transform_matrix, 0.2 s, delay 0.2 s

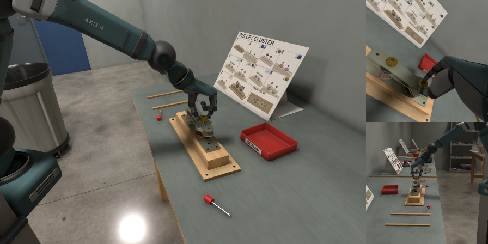R 323 -507 135, 0 0 -100, 44 -90 0, 11, tips 15 29 124, 16 65 126, 7 45 71. Base. Camera -323 -593 505, 84 20 -51, 19 -98 -7
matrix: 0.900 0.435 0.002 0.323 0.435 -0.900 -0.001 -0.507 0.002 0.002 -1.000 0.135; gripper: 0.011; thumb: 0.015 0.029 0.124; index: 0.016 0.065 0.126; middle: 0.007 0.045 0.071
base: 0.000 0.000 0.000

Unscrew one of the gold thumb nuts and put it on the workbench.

matrix: 0.900 0.435 0.002 0.323 0.435 -0.900 0.000 -0.507 0.001 0.001 -1.000 0.135; gripper: 0.000; thumb: 0.008 0.041 0.122; index: 0.022 0.052 0.123
